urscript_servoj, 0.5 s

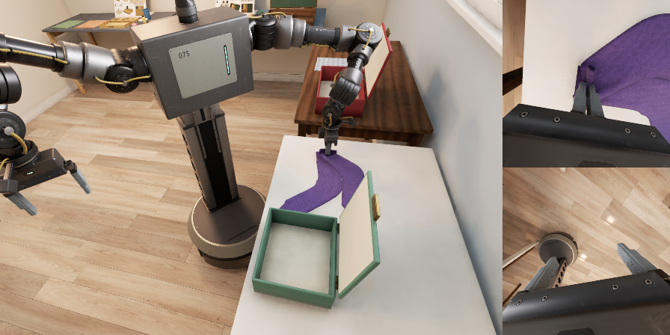R joints -14 124 13 117 -70 27 130, 382 -505 1128, 0 0 -100, 0 -100 0, 110. L joints 77 61 -107 121 -69 -21 22, 366 380 830, 0 1 -100, 81 -59 0, 4. Torso joints 775. Base. Camera 970 -265 1581, -65 30 -70, 49 87 -8
servoj([-0.2492, 2.1576, 0.2260, 2.0485, -1.2288, 0.4660, 2.2725]) # right
rq_move(0) # right
servoj([1.3377, 1.0577, -1.8671, 2.1192, -1.1971, -0.3610, 0.3785]) # left
rq_move(245) # left
set_torso([0.775])
set_base([0.000, 0.000, 0.0000])

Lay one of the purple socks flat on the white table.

servoj([1.3103, 1.0564, -1.8710, 2.1291, -1.1765, -0.3803, 0.3954]) # left
rq_move(162) # left
set_base([0.000, 0.000, 0.0003])
